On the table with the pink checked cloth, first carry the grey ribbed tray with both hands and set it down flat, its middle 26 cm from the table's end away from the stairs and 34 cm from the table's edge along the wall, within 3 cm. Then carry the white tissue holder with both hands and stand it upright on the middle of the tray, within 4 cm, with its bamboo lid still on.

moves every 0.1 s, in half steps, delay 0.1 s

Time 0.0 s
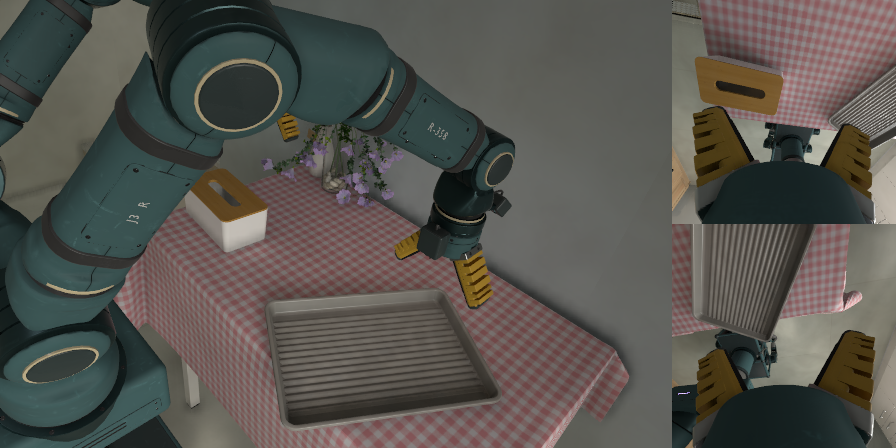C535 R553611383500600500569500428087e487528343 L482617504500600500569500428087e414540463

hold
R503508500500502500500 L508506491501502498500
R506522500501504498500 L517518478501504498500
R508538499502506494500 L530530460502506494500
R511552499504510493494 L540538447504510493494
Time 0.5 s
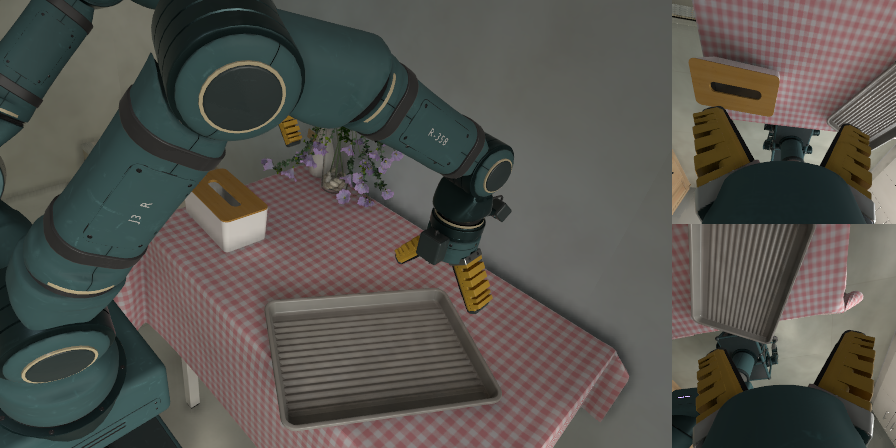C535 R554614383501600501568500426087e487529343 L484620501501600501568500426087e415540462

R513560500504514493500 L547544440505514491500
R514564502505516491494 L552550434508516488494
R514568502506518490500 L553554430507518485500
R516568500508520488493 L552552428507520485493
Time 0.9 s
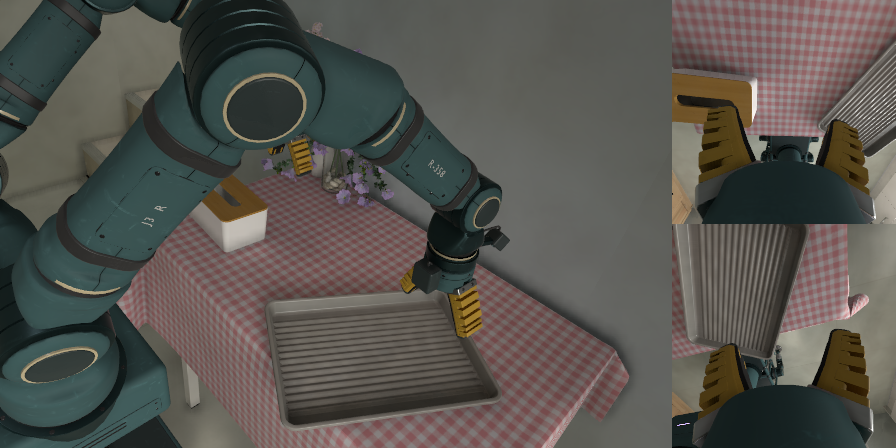C535 R557627383507600503560498420077e491531345 L495630488509599505560498420077e420541459

R516566500506520487500 L552552431507520485500
R514568502506520487493 L555552431507520485493
R513568500506520490500 L553552432507520485500
R511568499506520490493 L552552431509520484494
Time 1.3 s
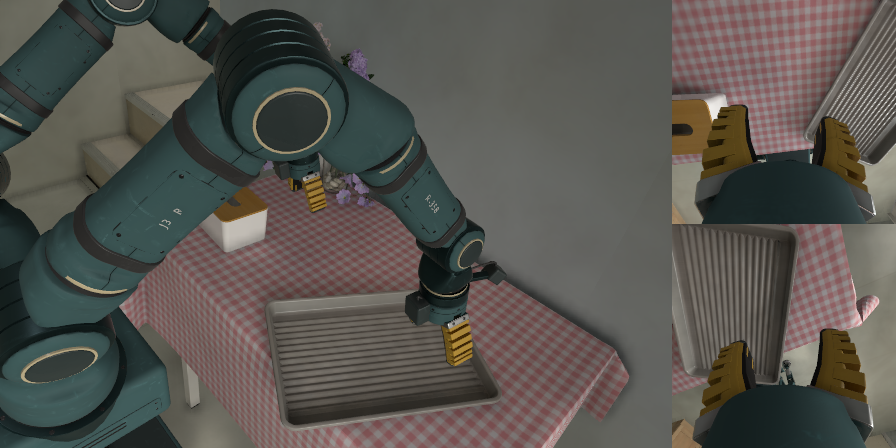C535 R560643383517598506545498411066e498537351 L507642471522597508545497411066e430545453

R513566500506520487500 L550554433509520484500
R513568500506520487496 L552558431507520485495
R511566502505518488500 L548562438506518487500
R508566499506516490496 L543564442506516487496
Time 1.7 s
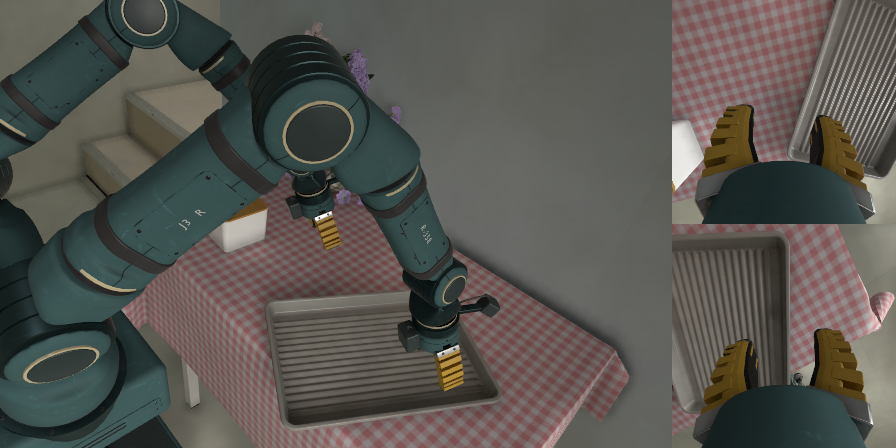C535 R563658383527596507531498405059e503543359 L518655456533594509532498405059e441551445

R507558501505514491500 L534562455505514488500
R504550498502510494500 L523558467505510491500
R502538501502508494500 L514552483504508493500
R500532500501506496500 L506546490502506494500
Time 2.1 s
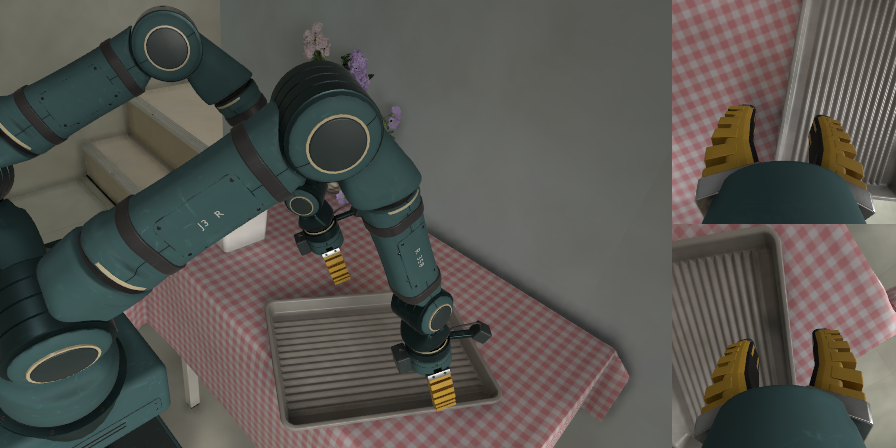C535 R564669383532594508523500403057e507550366 L523667449540591509523500403057e449558438

R500520500 L501530498
R500508500
hold
hold
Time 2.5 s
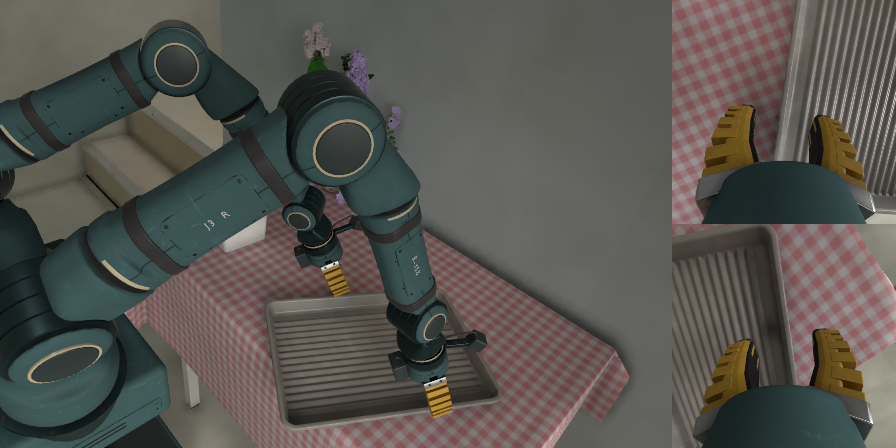C535 R564671383533594507522500402057e508551368 L524671449541591509522500403057e451561437

R500502500 L500502500
R502514501 L500514500500502500500
R502528501501502498500 L502528501
R502542501 L503542503
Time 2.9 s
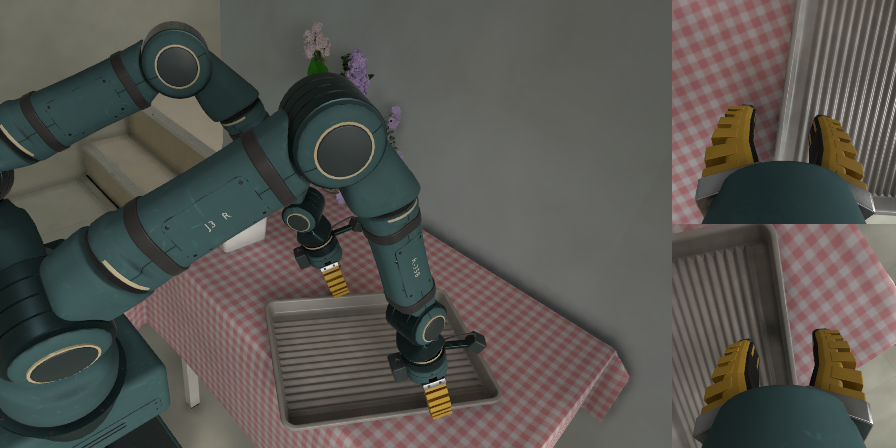C535 R564673383533594507522500402057e509552369 L524673449541591509522500402057e452561437

R502548501 L502548501
R500546503 L500546500
R500538503502500501483 L502538501500500500483
R500530500 L502530501
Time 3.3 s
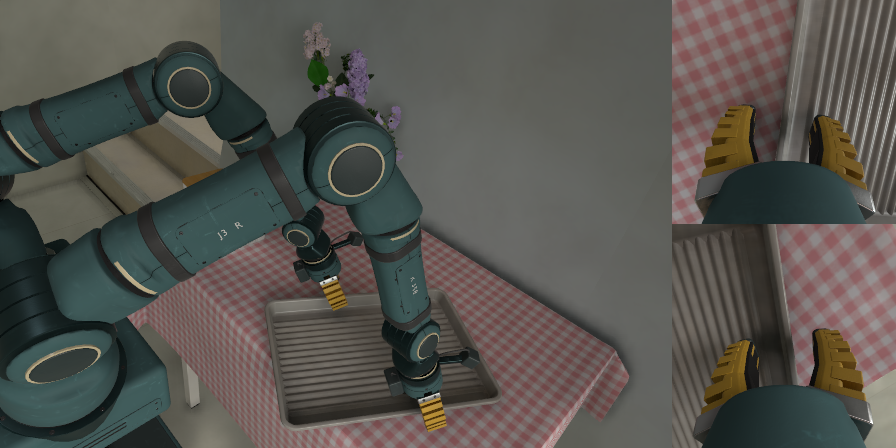C535 R564683384533594507521500402057e512559372 L524682449541591509521500402057e455568437

R501520498 L500520500
R500510500 L500510500
hold
R500500500
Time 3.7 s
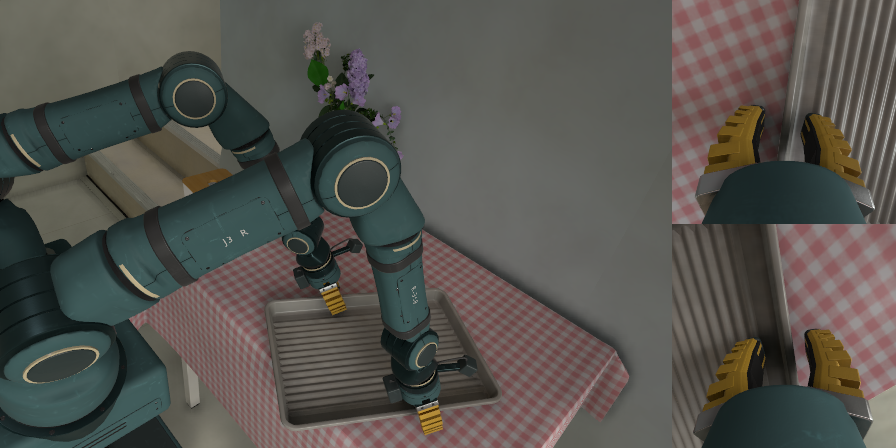C535 R564686384533594508521501402042e514563372 L524686449541591509521500402042e457572436

R500500500500500500460 L500502500500500500460
R500500500500500500460 L500502500500500500460
R500500500500500500472 L500500500500500500472
hold
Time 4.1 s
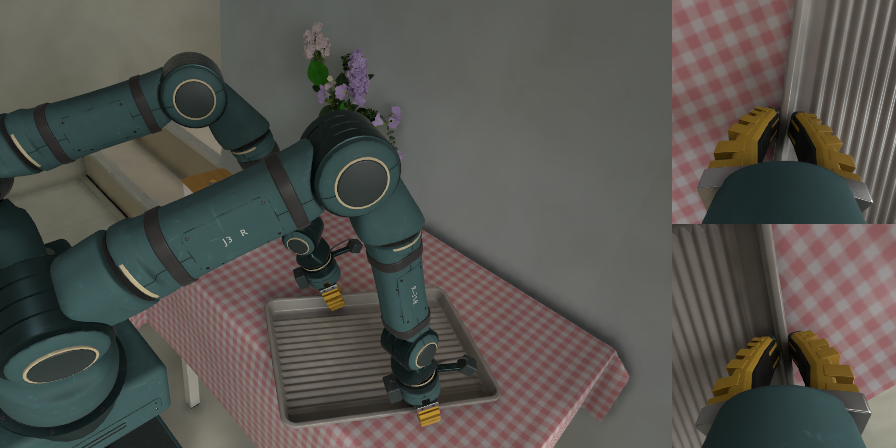C535 R564686384533594508521501402010e514563372 L524686449541591509522500402011e457572436

L500500500
R500494500 L500494500
R500484500 L500484500
R500470500 L500468500
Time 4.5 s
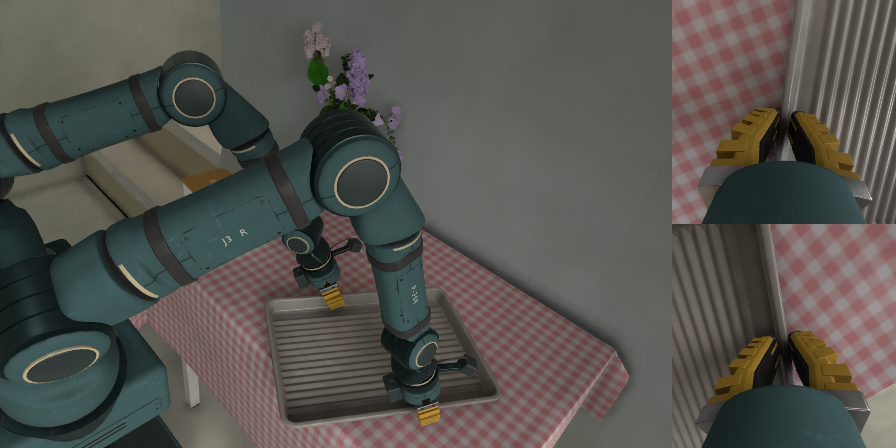C535 R564685384533594508521501402009e514563372 L524685449541591509522499402010e457572436

R500462500 L500460500
R500462500498498499500 L500462500
R500470500 L500470500
R500482500 L500482500
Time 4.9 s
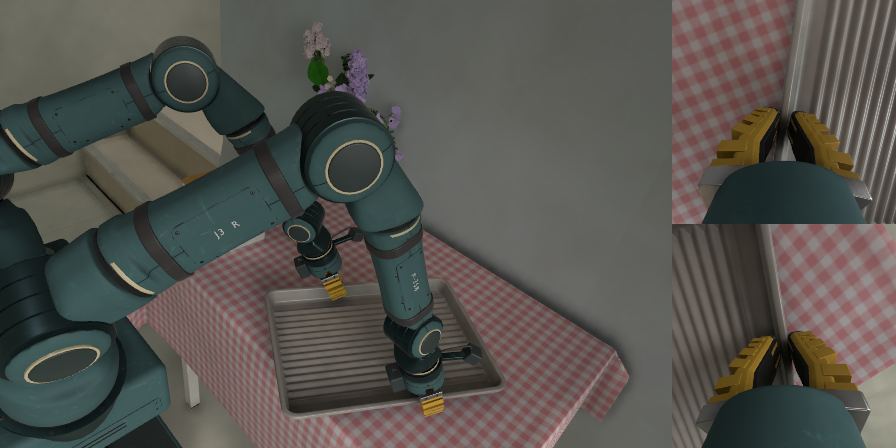C535 R564678384533594508521501402009e511556370 L524677449541591509522499403010e454565437

hold
L500500500502504501500
hold
R500498500498496499500
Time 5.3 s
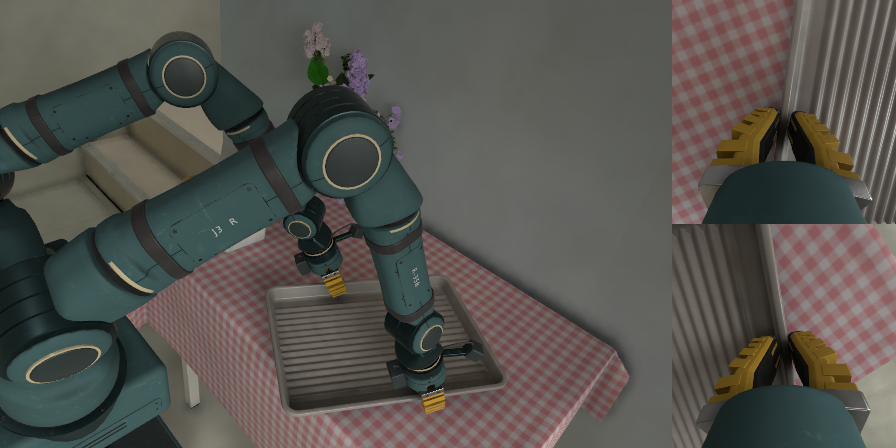C535 R564677384533594508521501402009e511556370 L524677449541591509521500402010e453565438

hold
R503500500 L503498500
R516500503 L516498503
R533500505 L533500505
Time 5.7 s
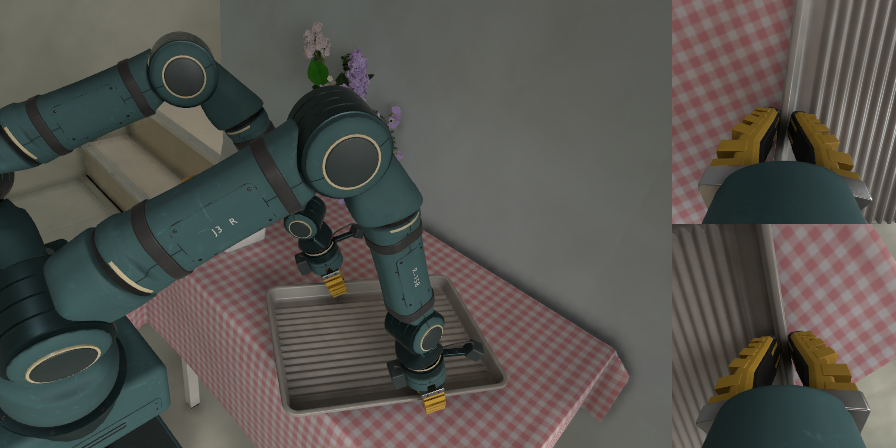C535 R565677384534594508521501402009e511556370 L525677449541591509521500402010e453565438

R553500509 L553502509
R566500509 L567500511
R577500511 L577502511501502498500
R582504512 L583504511
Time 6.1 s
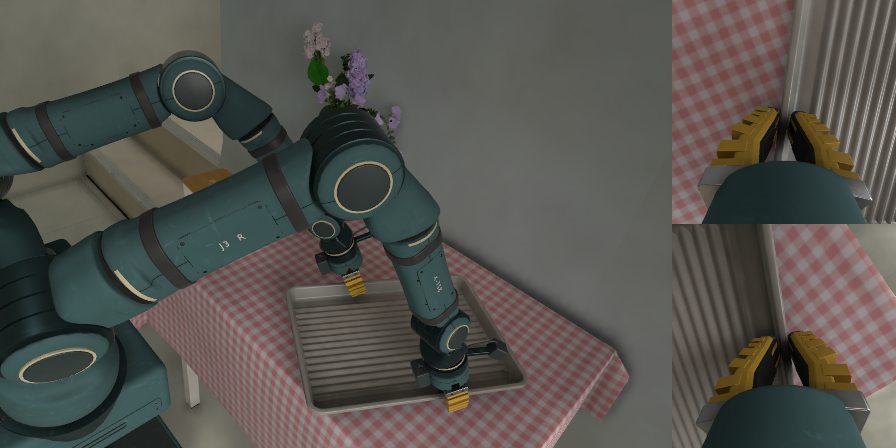C535 R577677385533594508521500402009e515560367 L537677451540591508521500402010e455572441

R576512513 L576512510
R562518511 L563518510
R543524508 L543524505
R527530505 L526530504
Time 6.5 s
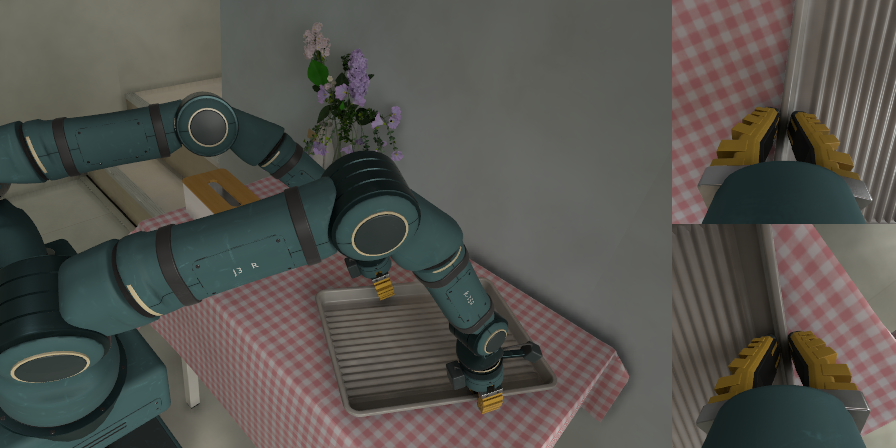C535 R592680388533594508521500402009e521571364 L551680453541591509521500402010e460588442

R511528502 L513528500
R503522500 L504522501
L500510500
hold
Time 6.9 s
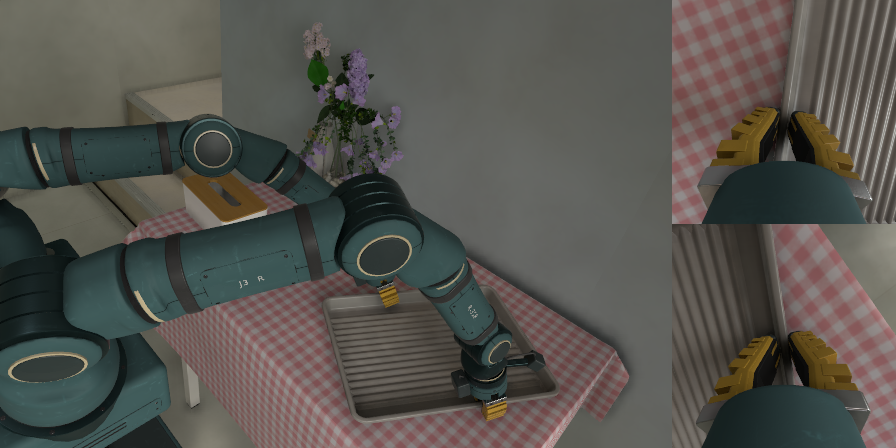C535 R594686388534594508522501402009e523578364 L554686454541591509521500402010e462598441

hold
R500500500
R500502500500500500529 L500500500500500500529
hold
hold
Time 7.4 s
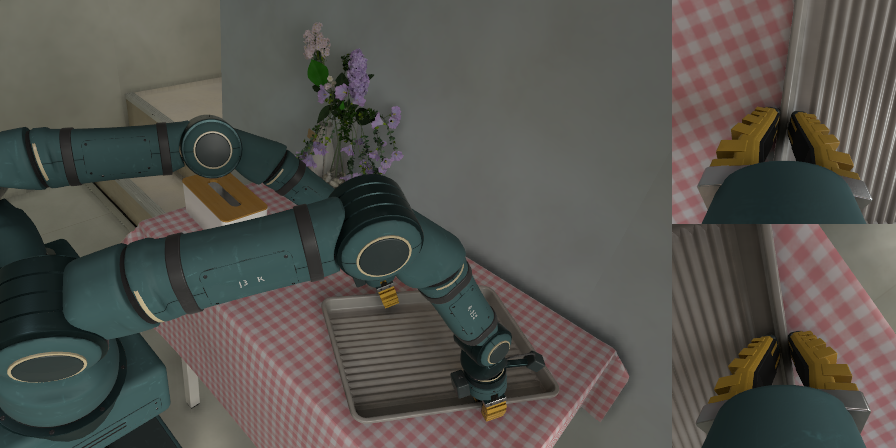C535 R594686388534594508521501402009e523579364 L554686454541591508522499402010e462598441

hold
hold
hold
R499496502 L500496500
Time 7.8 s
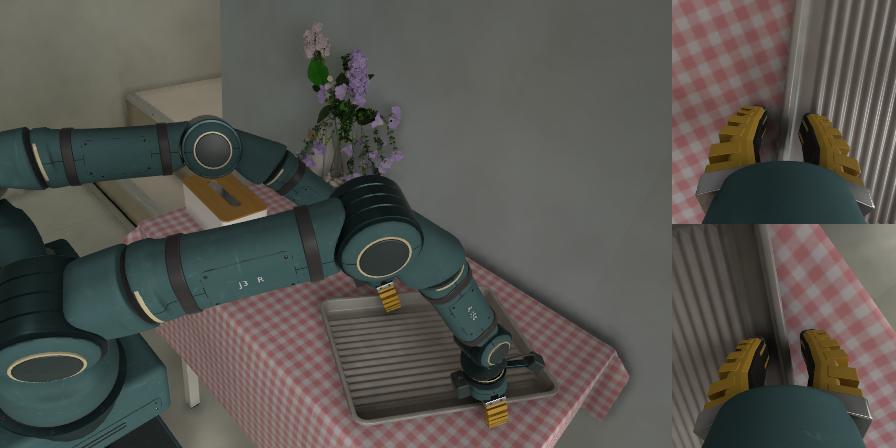C535 R594686388534594508521501402037e523579364 L554686454541591509521500402037e462598441

R497476503 L496474502
R492454506 L488450508
R475440520 L469432524500498500503
R455440537500498500508 L449430538500498500508
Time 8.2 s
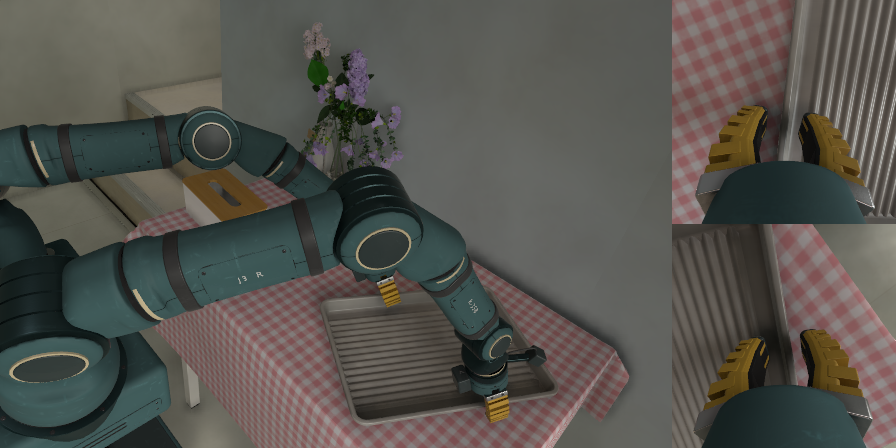C535 R593681389534594508522501402037e522575364 L553681454541591509521500402037e461593442

R440448551501494498500 L433436553501496498500
R433458556501492498518 L422448560500494500518
R429470558501492498500 L417460563498492499500
R427476563501492498525 L414468566498490499508
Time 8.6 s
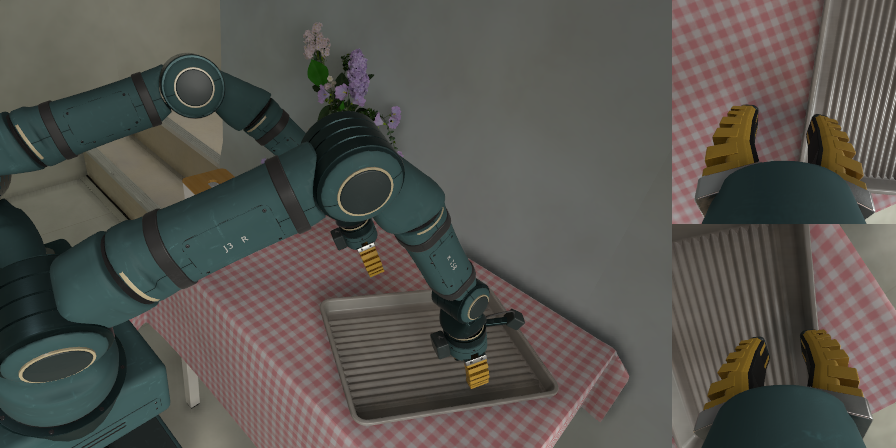C535 R580669400534593511526501403048e512559373 L538666466542590511525500403057e449569451

R424480564501492498500 L411476566498490499500
R422484565503490497504 L410480568498490499504
R424488564503490497500 L411488569501490498500
R424492564504490498500 L411492569501490498500
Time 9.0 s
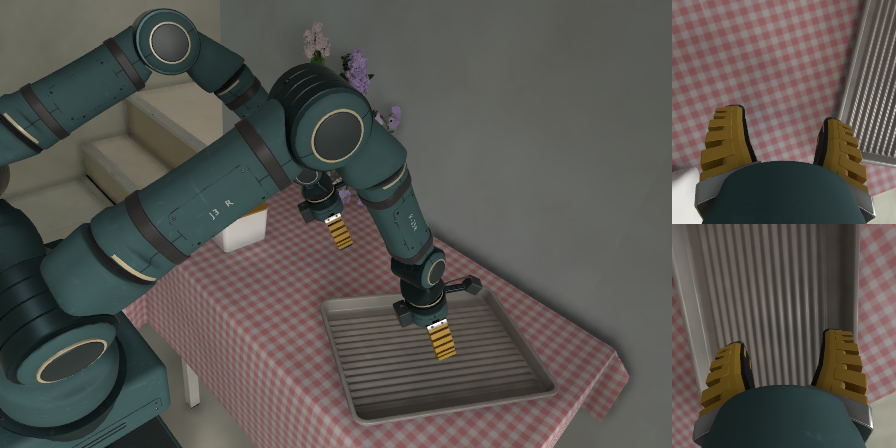C535 R564666413536592514532502405071e501552384 L519661480543589513532499405071e438558459

R424494564504488498500 L410494568498490499500
R425494562503488497500 L410494568498490499500
R424494564503488497500 L411494569500490497500
R421494564503488497500 L410492570500488497500
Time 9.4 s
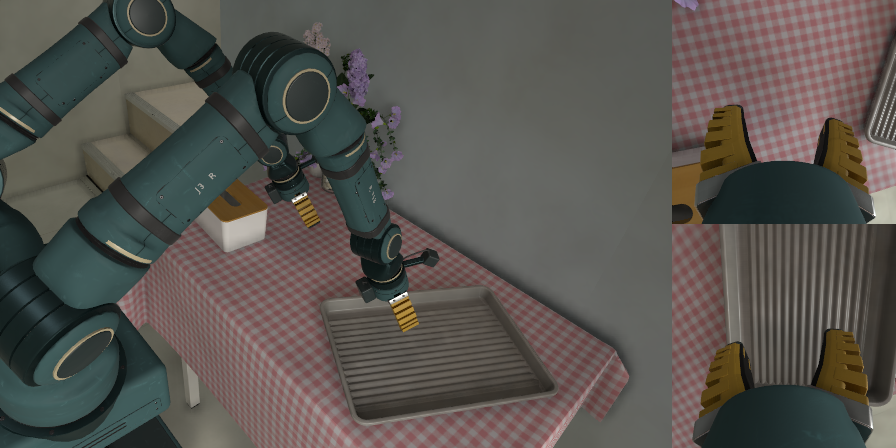C535 R550664425536591519539504408071e493549391 L502660493543589516538498407072e428554465

R424494564503488497500 L410492568500488497500
R424494564503488497500 L411494566498488499500
R424494564503490497500 L413494567498490499500
R422494565503490497500 L410494570500490497500
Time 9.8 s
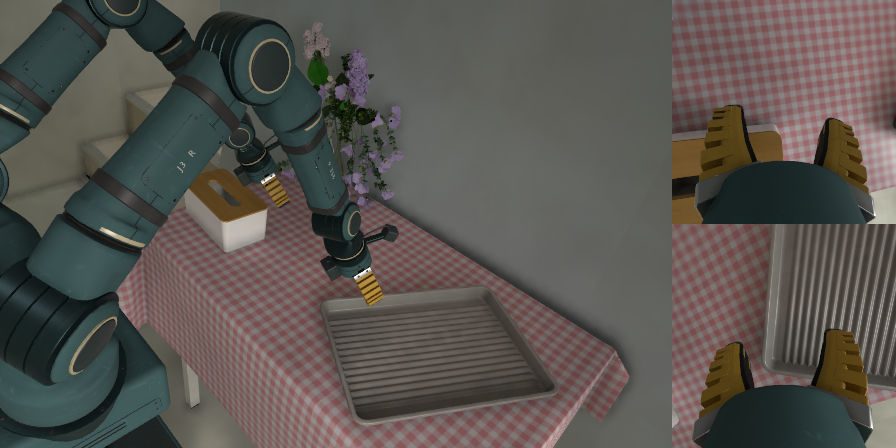C535 R531663440536590525548505412071e477546404 L481658509543588519547497412072e410550476

R422494565503488497500 L409492569500488497500
R425494562503488497500 L411494566500488497500
R425494562504490498500 L413492564500490497500
R421494564504490498500 L409494569500490497500
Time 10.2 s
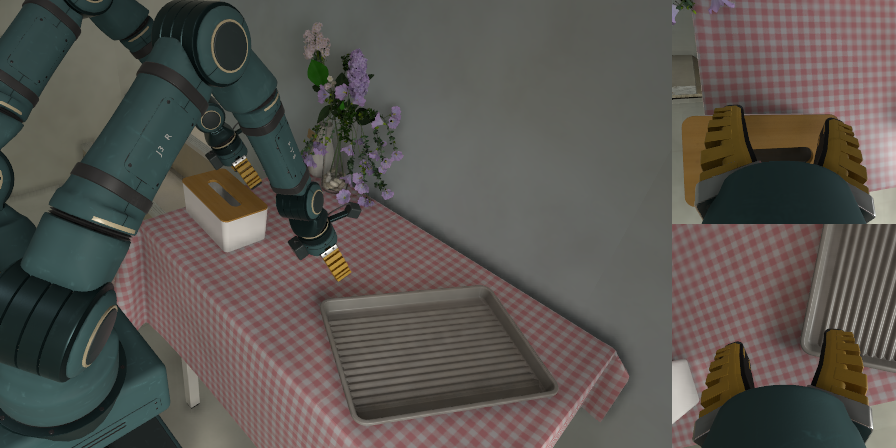C535 R515661454536589530555505417071e462546411 L461657524543587523554496416072e392550482

R422492562503490497500 L409494569498492499500e404520528
R425494562503490497500 L413494567498492499500e405524524
R424494564503490497500 L411498569500492497500e412528519
R426494561501492498500 L415504564500492497500e423530516
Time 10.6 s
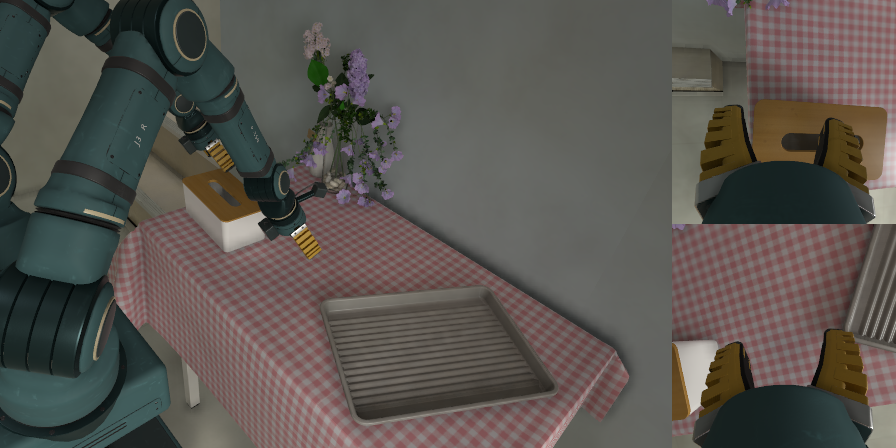C535 R498660468535587534561506421071e448548417 L442655539543587525559494419072e372555488

R437494554501494498500 L426510555e434532515
R444496547 L434512549500496500500e444532513
R457498534502498501500 L450512536
R468496528502498501500 L462510528500498500500
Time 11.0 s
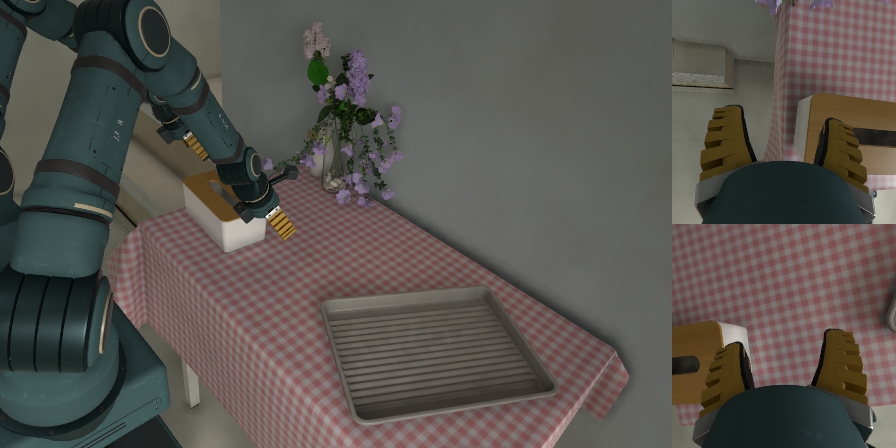C535 R486659478535587536564506423071e439550419 L428657549543586526561494421072e363560490

R481498516 L480506517
hold
hold
hold
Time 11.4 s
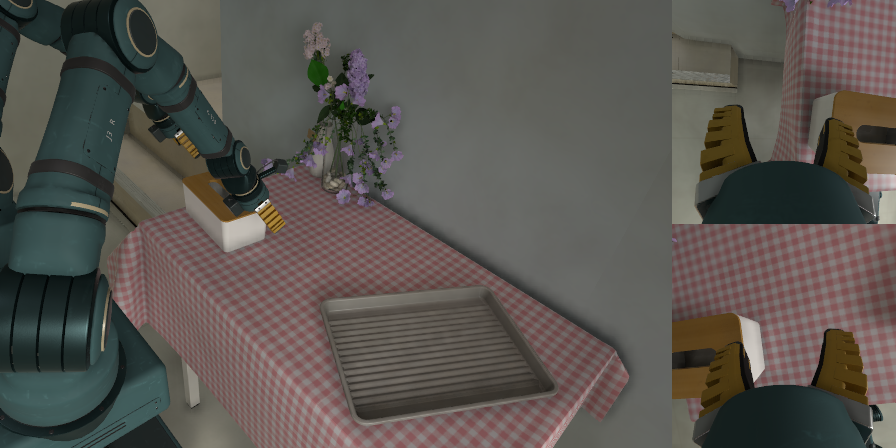C535 R482659482534587536564506424071e436551420 L423658553543586527562493422072e358563491

hold
hold
R500514500 L500514500
R501530498 L500530500
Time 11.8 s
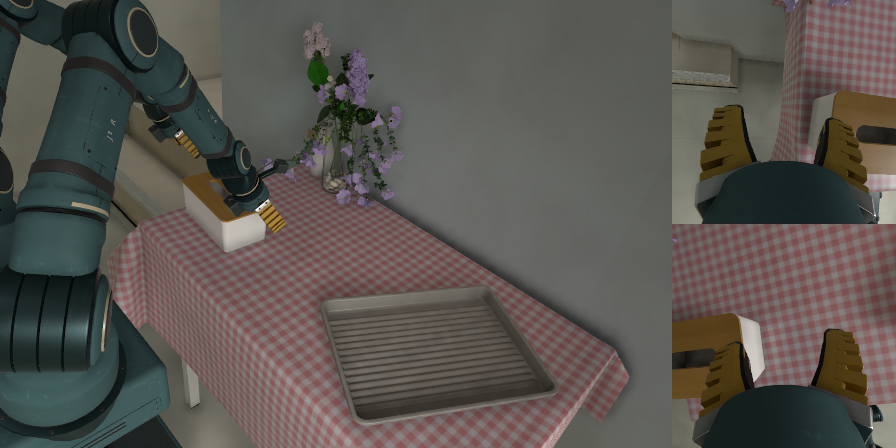C535 R482659482534586537565507424071e436551420 L423659553542586527562494422072e359564491

R502546501 L500546500
R502556501 L500556500
R500558500501500498500 L501560498
R497558500 L503560497
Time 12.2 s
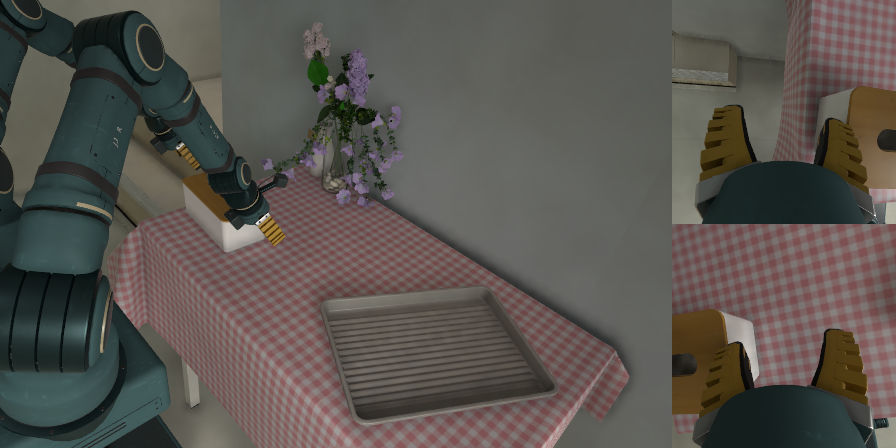C535 R482669482534587536564506424071e436557424 L423669553542587527562494422072e360568493

R496550505 L505550494
R493538508 L508538491
R491524511 L509524489
R488514511 L508514488
